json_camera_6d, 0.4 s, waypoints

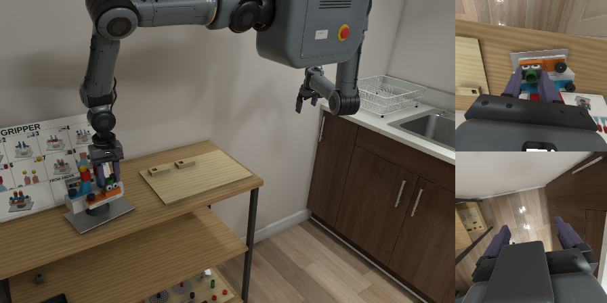R 397 -228 1776, -1 70 72, 83 -40 39, 94. L -381 88 1133, -4 89 46, -86 20 -46, 37. Base. Camera 775, 4 -88 -47
{"right": {"position": [0.397, -0.228, 1.776], "rotation": [-0.562, -0.597, 0.572, 0.827, -0.400, 0.394], "gripper": 0.094}, "left": {"position": [-0.381, 0.088, 1.133], "rotation": [0.502, 0.414, -0.759, -0.864, 0.202, -0.461], "gripper": 0.037}, "base": [0.000, 0.000, 0.000]}

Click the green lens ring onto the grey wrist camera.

{"right": {"position": [0.397, -0.228, 1.775], "rotation": [-0.562, -0.597, 0.572, 0.827, -0.401, 0.394], "gripper": 0.094}, "left": {"position": [-0.373, 0.058, 1.105], "rotation": [0.502, 0.414, -0.759, -0.864, 0.202, -0.461], "gripper": 0.037}, "base": [0.000, 0.000, 0.000]}
